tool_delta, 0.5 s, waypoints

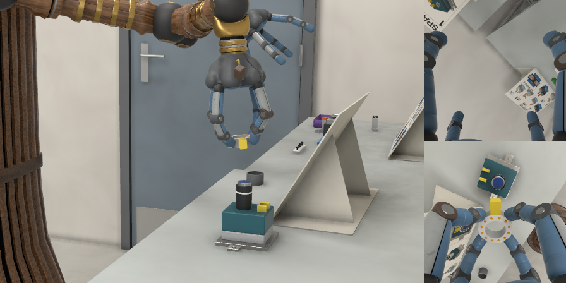R 66 283 1497, 11 99 -5, -74 11 66, 49, tips 0 -34 177, 34 0 178, 0 35 177, -34 0 178. L 217 153 2110, 76 64 -14, -62 77 15, 195, tips 0 110 179, 110 0 179, 0 -110 179, -110 0 179. Camera 1341, 0 19 98, 100 -2 0

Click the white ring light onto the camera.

R526468474491499407485t500525486i462501477m500462478r539500477 L500500500500501500500m500500500
